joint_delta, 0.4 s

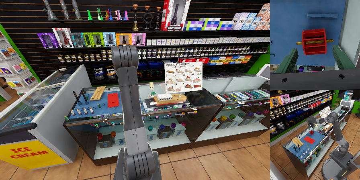R joints -18 40 65 0 75 88, 626 117 101, 0 0 -100, 94 34 0, 72. Torso joints 480. Head 4 36. Camera -81 7 579, 81 6 -59, 7 -100 0

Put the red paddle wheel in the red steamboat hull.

R500517527500456505500 E501500
